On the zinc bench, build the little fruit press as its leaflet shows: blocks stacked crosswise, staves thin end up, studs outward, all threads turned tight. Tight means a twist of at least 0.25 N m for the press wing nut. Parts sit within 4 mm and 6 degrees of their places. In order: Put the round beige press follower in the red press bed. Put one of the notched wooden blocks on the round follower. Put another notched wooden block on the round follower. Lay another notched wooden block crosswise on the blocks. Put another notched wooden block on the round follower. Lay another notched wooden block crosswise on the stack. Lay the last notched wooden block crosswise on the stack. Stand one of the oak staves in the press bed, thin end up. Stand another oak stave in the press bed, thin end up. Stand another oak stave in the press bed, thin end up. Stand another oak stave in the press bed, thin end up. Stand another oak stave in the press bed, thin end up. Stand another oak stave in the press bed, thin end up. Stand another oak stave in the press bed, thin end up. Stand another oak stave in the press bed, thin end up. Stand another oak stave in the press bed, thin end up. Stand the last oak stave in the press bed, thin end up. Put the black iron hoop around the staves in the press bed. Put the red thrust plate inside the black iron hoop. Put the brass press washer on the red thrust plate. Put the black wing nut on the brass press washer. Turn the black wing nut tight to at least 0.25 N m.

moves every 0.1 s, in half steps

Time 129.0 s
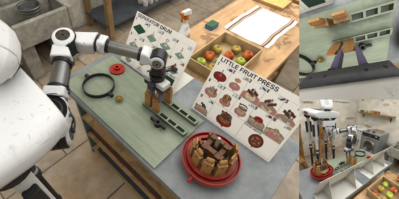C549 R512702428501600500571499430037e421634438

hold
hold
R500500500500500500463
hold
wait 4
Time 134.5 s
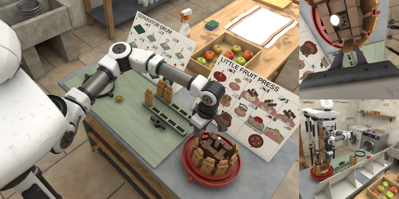C549 R553696378500600500428500431037e476640425

R500488500
R500468500
R490454510500496500500
R474452528500488500500
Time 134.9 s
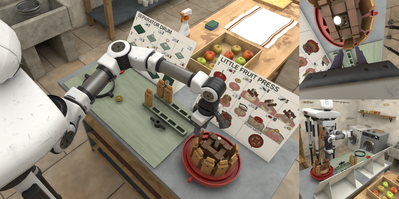C549 R553690378500600500428500430037e475637425

R453460555500468500500
R430476583500440500500
R415488599500420500500
R410496603500412500500e381488537
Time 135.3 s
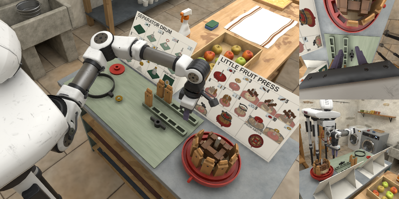C549 R539684394501600500460500408037e457632433

R410498603500412500500e383492528
R410500603500412500500
R410502603499412502500
R410506603500412503500
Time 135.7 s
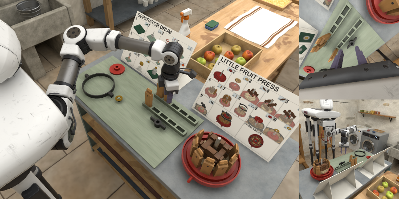C549 R520684416501600500524499403037e431631437

R414512601500418503500
R419520594500428500500
R437532573500448500500
R465546538500476500500
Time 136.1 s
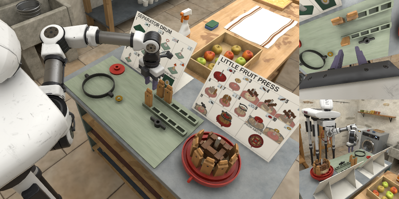C549 R504689436501600500569499428037e413630436

R489552512
R499548502502500501500
R500540500
R500534500
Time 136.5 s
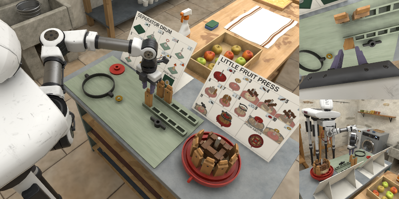C549 R502699437500600500571500430037e411635437

R502524501
hold
R500502500
hold
hold
